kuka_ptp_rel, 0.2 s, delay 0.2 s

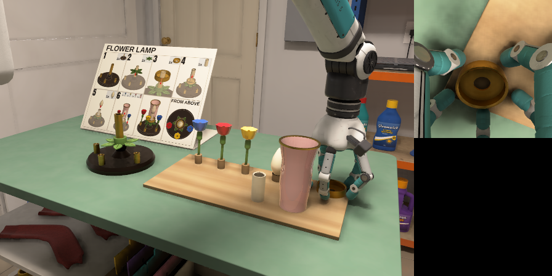R joints 30 78 52 0 49 -90, 659 -340 25, 0 0 -100, 50 87 1, 70, tips 0 -43 147, 41 -13 146, 26 35 146, -25 35 146, -41 -13 146. Torso joints 830. Base. Camera -17 -339 338, 87 36 -33, 38 -92 1

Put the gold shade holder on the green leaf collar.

GRIP(59.6)
SET_thumb({thumb_x 0.0, thumb_y 2.4, thumb_z 0.0})
SET_index({index_x -1.5, index_y 0.5, index_z 0.0})
SET_middle({middle_x -1.0, middle_y -1.5, middle_z 0.0})
SET_ring({ring_x 1.0, ring_y -1.5, ring_z 0.0})
SET_little({little_x 1.5, little_y 0.5, little_z 0.0})
